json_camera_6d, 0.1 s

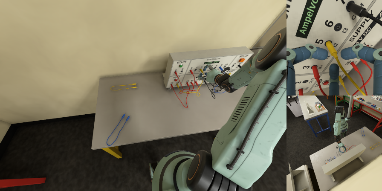R 445 -171 801, -13 -44 89, 7 89 45, 25, tips 0 -20 132, 18 10 133, -18 10 133. Base. Head -9 54. Camera 762, 0 -58 -81
{"arm": {"position": [0.445, -0.171, 0.801], "rotation": [0.989, -0.121, 0.086, 0.070, 0.892, 0.447], "gripper": 0.025, "thumb": [0.000, -0.020, 0.132], "index": [0.018, 0.010, 0.133], "middle": [-0.018, 0.010, 0.133]}, "base": [0.000, 0.000, 0.000], "head": [-0.151, 0.949]}

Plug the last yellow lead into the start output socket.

{"arm": {"position": [0.447, -0.167, 0.786], "rotation": [0.989, -0.121, 0.086, 0.070, 0.892, 0.447], "gripper": 0.024, "thumb": [0.000, -0.020, 0.133], "index": [0.018, 0.010, 0.133], "middle": [-0.018, 0.010, 0.133]}, "base": [0.000, 0.000, 0.000], "head": [-0.148, 0.948]}
